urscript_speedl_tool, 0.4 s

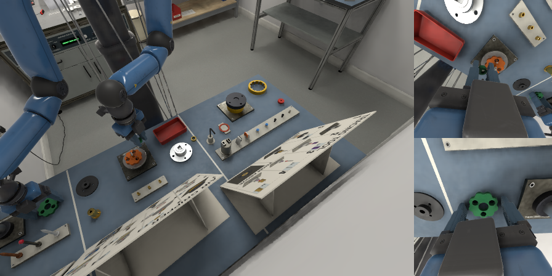R -604 664 187, 0 100 0, -75 0 -66, 80. L -275 566 392, 0 100 0, -47 0 -88, 21. Base. Camera 680, -4 82 57, 100 5 0

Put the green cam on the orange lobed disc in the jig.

speedl(in_tool([0.000, 0.000, 0.000, 0.00, 0.00, 0.00]), a=5) # right
rq_move(37) # right
speedl(in_tool([-0.039, 0.092, 0.038, 0.00, 0.00, 0.00]), a=5) # left
rq_move(255) # left
set_base([0.000, 0.000, 0.000])
